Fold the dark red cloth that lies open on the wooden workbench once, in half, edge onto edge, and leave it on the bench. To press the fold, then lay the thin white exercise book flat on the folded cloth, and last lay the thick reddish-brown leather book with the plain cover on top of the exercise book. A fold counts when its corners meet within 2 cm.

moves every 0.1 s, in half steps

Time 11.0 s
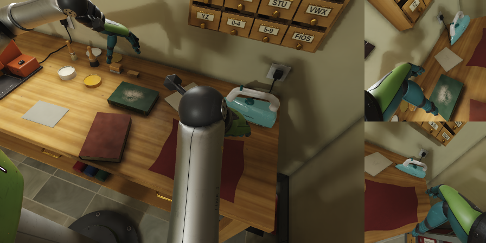C553 R530604319500600501578500563096t515488623i521606624m504606625r487607622l472604602e502590225 L452608409501600501422501437096t515512623i521394624m504394625r487393622l472396602e355589412

hold
hold
Le506516501
Le512530499
Le513534500
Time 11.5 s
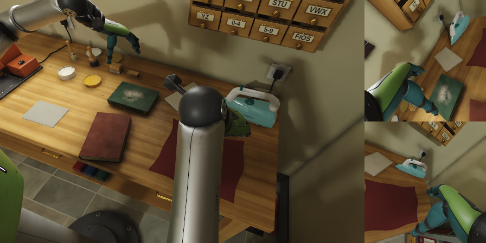C553 R530604319500600501578500563096t515488623i521606624m504606625r487607622l472604602e502590225 L452608409501600501422501437096t515512623i521394624m504394625r487393622l472396602e356592412

Le516536499
Le521542497
Le526548496
R502504501t500503501i500497501m500497500r500497500l500498501 L503504497t500497501i500503501m500503500r500503500l500502501e527542495
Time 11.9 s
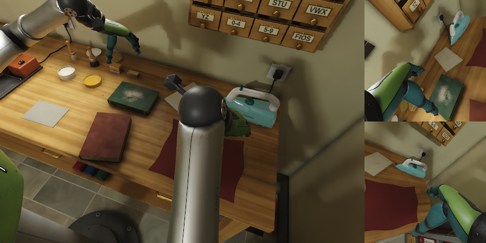C553 R530604319500600501578500563096t515488623i521606624m504606625r487607622l472604602e502590225 L452608409501600501422501437096t515512623i521394624m504394625r487393622l472396602e360601411

R508514502500494500500t500508501i500492501m500491500r500491500l500494503 L514516484500494500500t500492501i500508501m500509500r500509500l500506503e523516502
R515530505500490500500t500512501i500489501m500488500r500488500l500492504 L528530469500490500500t500488501i500511501m500512500r500512500l500508504e525496507
R525548507500486500500t500512500i500488500m500488500r500488500 L539544454500486500500t500488500i500512500m500512500r500512500e546508506
R532560508500480500500t500511500i500489500m500488500r500488500l501495502 L547554445500482500500t500489500i500511500m500512500r500512500l501505502e576540497
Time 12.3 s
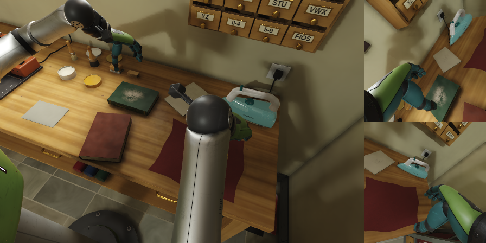C553 R533610320500600500573500568078t515500624i521593626m504594625r488594622l472597606e502593225 L457614403501600501427501432078t515500624i521407626m504406625r488406622l472403606e367604411

R537570510502478501500t500512500i500489500m500488500r500488500l501493503 L559558434500480500500t500488500i500511500m500512500r500512500l501507503e595552491
R539572511503476499500t500513500i500489500m500488500r500488500l500488503 L565560431500480500500t500487500i500511500m500512500r500512500l500512503e600538489
R542574510501476498500t500512500i500489500m500488500r500489500l500485502 L565558431500478500500t500488500i500511500m500512500r500511500l500515502e598528483
R542574510500476500500t500504500i500498500m500499500r500495500l500490500 L559558433500480500500t500495500i500502500m500501500r500505500l500510500e595522480
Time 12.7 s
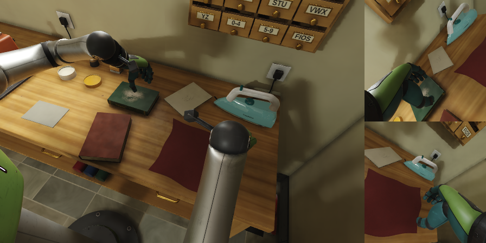C553 R541625322500600500560500580048t515515624i521579626m504578625r488579622l472583610e500600225 L471626388501600501439501421048t515485624i521421626m504422625r488421622l472417610e389613409

R539574511502476501500t501518497i500491499m500495499r500496500l500494499 L560560431500480500500t501481497i500509499m500505499r500504500l500506499e590516475
R537574510503476499500t500501500i500497500m500497500l500500499 L559562433500480500500t500499500i500503500m500503500l500500499e591526465
R537570510501476498500t500508499i500493499m500495499l500499500 L559562433500480500500t500493498i500507499m500505499l500501500e589532455
R534566513501476498500t499494501i500501500m500499500 L559562433500478500500t499507501i500499500m500501500e585516458
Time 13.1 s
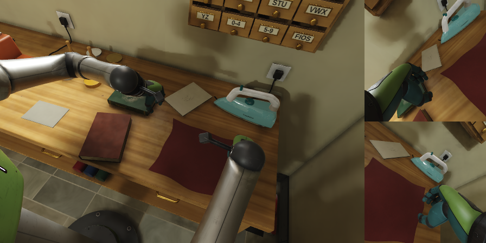C553 R550641325499600501544500590035t515523624i521573625m504574625r488575622l472578609e498606231 L484640373501600501451501413035t515476624i521427625m504426625r488425622l472422609e408618401

R530564512501480498500 L553562436500478500500e582492465
R530564507500488500500 L549562441500478500500t500505501e575486466
R528560506t500498500 L543564449500486500500e557504462
R523554506501498498500 L537566458e537522462
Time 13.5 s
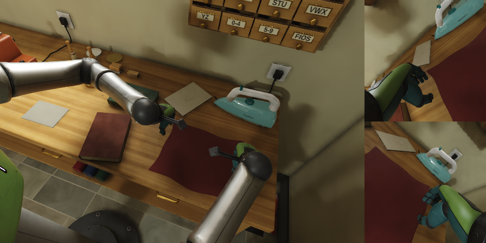C553 R557655327499600501535500594039t514520624i521574625m504574625r488575622l473577609e496608240 L495654360500600502465502406039t515480624i521426625m504426625r488425622l473423609e424618393

R517542506 L526560468
R514530504 L515544481
R508516502 L507526490
hold
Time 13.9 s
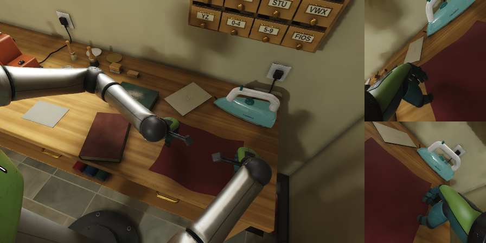C553 R560662327500600501534499594039t515519624i521574625m504574625r488575622l473577609e494609246 L499664355500600502465501406039t515481624i521426625m504426625r488425622l473423609e427622388

L500500500
hold
R500502500
R500512500 L501510503
R499522502 L502522505
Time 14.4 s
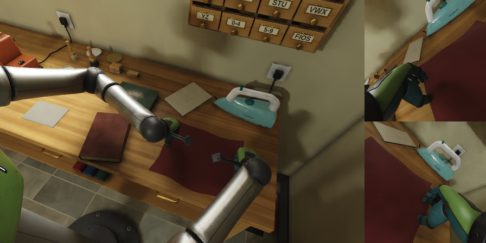C553 R560663327500600501534499594039t515519624i521574625m504574625r488575622l473577609e494609246 L499664356500600501465501406039t515481624i521426625m504426625r488425622l473423609e427623388

R499526502 L500526504
R499522502 L499522502
R502514501 L500516500
R502508501 L500510500
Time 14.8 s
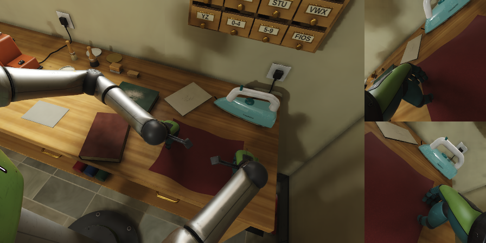C553 R560668328500600501534499594039t515519624i521574625m504574625r488575622l473577609e493611248 L499669356500600501465501406039t515481624i521426625m504426625r488425622l473423609e426624387

R500506500 L500506500
R500506500 L500506500
R500506500 L500506500
R498506499500502500500 L500506500
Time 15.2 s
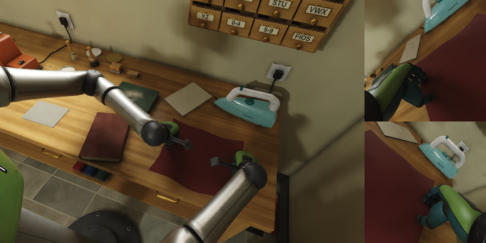C553 R560669328500600501535499594040t515519624i521574625m504574625r488575622l473577609e492611249 L499670356500600501465501406039t515481624i521426625m504426625r488425622l473423609e426625387

R492508490500506500500 L499508502500506500500
R485510480500512500500t501500500 L498508504500510500500
R481510474499514502500 L496508505500514500500
R482510476499512502500t502497501 L496508505500514500500m500499501
